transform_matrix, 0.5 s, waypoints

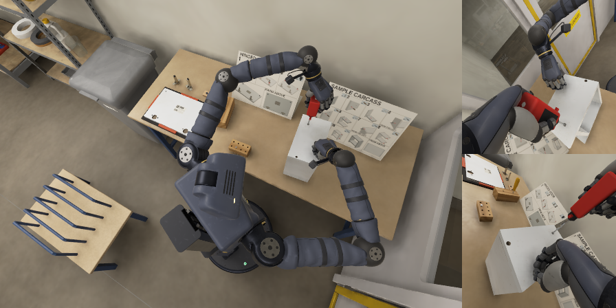R 508 -65 271, 2 2 -100, 43 90 2, 2, tips 16 42 121, 21 56 122, 4 61 123, -13 66 122, -28 68 109. L 596 74 416, 4 2 -100, 0 100 2, 30, tips 34 -25 123, 18 -74 125, 3 -65 124, -12 -62 121, -28 -83 110. Base. Camera 32 -226 1282, 17 38 -91, 78 -61 -11
right matrix: -0.902 0.432 0.017 0.508 0.433 0.901 0.016 -0.065 -0.008 0.022 -1.000 0.271; gripper: 0.002; thumb: 0.016 0.042 0.121; index: 0.021 0.056 0.122; middle: 0.004 0.061 0.123; ring: -0.013 0.066 0.122; little: -0.028 0.068 0.109
left matrix: -0.999 0.002 0.035 0.596 0.003 1.000 0.020 0.074 -0.035 0.020 -0.999 0.416; gripper: 0.030; thumb: 0.034 -0.025 0.123; index: 0.018 -0.074 0.125; middle: 0.003 -0.065 0.124; ring: -0.012 -0.062 0.121; little: -0.028 -0.083 0.110
base: 0.000 0.000 0.000

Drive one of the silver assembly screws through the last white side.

right matrix: -0.902 0.432 0.005 0.510 0.432 0.902 -0.005 -0.066 -0.007 -0.003 -1.000 0.254; gripper: 0.018; thumb: 0.015 0.031 0.124; index: 0.021 0.064 0.125; middle: 0.004 0.064 0.125
left matrix: -0.999 0.025 -0.022 0.607 0.025 0.999 0.021 0.076 0.023 0.020 -1.000 0.401; gripper: 0.015; thumb: 0.022 -0.069 0.102; index: 0.020 -0.043 0.116; middle: 0.005 -0.056 0.120; little: -0.027 -0.084 0.110
